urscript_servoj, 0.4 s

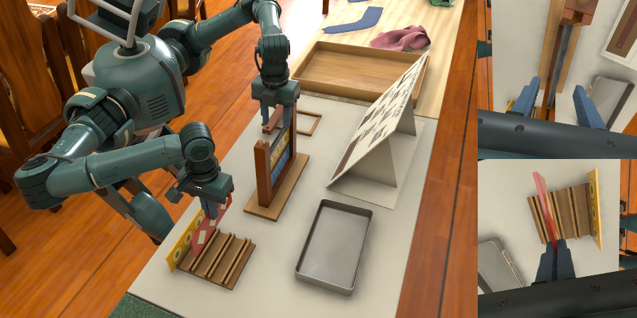R joints 126 61 -114 104 -72 94 -49, 430 -312 182, 1 -1 -100, -100 0 -1, 3. L joints 121 7 -103 73 -58 91 -27, 468 -13 234, 0 0 -100, 100 0 0, 48. Torso joints 255. Base. Camera 802 -799 887, -37 64 -67, 90 43 -9
servoj([2.2039, 1.0631, -1.9847, 1.8235, -1.2593, 1.6436, -0.8636]) # right
rq_move(248) # right
servoj([2.1166, 0.1203, -1.8038, 1.2816, -1.0085, 1.5847, -0.4679]) # left
rq_move(143) # left
set_torso([0.255])
set_base([0.000, 0.000, 0.0000])

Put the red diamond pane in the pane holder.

servoj([2.0752, 1.0947, -2.0527, 1.8912, -1.3761, 1.4759, -0.8380]) # right
rq_move(255) # right
servoj([2.1118, 0.1251, -1.8071, 1.2944, -1.0133, 1.5722, -0.4630]) # left
set_base([0.000, 0.000, -0.0001])
